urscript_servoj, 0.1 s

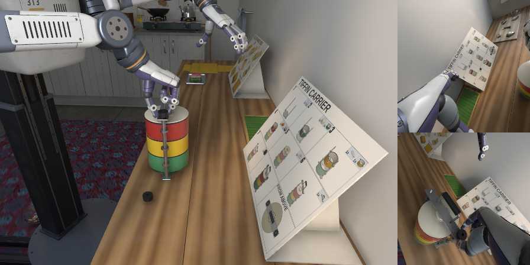R joints 88 42 -92 108 -105 51 -160, 542 -68 213, 0 0 -100, 65 76 0, 12, tips 13 28 125, 16 64 125, 6 45 69, -10 42 62, -22 40 56. L joints 109 57 -102 108 79 -60 39, 578 221 312, 0 0 -100, -96 30 0, 96, tips 15 35 108, 21 -128 108, 4 -128 109, -12 -129 106, -31 -124 85. Torso joints 739. Base. Camera 866 -586 473, -35 81 -47, 91 41 1
servoj([1.5296, 0.7405, -1.6114, 1.8765, -1.8241, 0.8987, -2.7926]) # right
rq_move(224) # right
set_thumb([0.013, 0.028, 0.125]) # right
set_index([0.016, 0.064, 0.125]) # right
set_middle([0.006, 0.045, 0.069]) # right
set_ring([-0.010, 0.042, 0.062]) # right
set_little([-0.022, 0.040, 0.056]) # right
servoj([1.8981, 0.9928, -1.7772, 1.8866, 1.3744, -1.0530, 0.6778]) # left
rq_move(0) # left
set_thumb([0.015, 0.035, 0.108]) # left
set_index([0.021, -0.128, 0.108]) # left
set_middle([0.004, -0.128, 0.109]) # left
set_ring([-0.012, -0.129, 0.106]) # left
set_little([-0.031, -0.124, 0.085]) # left
set_torso([0.739])
set_base([0.000, 0.000, 0.0000])

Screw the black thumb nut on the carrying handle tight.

servoj([1.5302, 0.7410, -1.6116, 1.8779, -1.8251, 0.9002, -2.7906]) # right
rq_move(227) # right
set_thumb([0.018, 0.027, 0.125]) # right
set_index([0.015, 0.065, 0.125]) # right
set_middle([0.006, 0.045, 0.068]) # right
set_little([-0.030, -0.124, 0.084]) # left
set_base([0.000, 0.000, -0.0001])
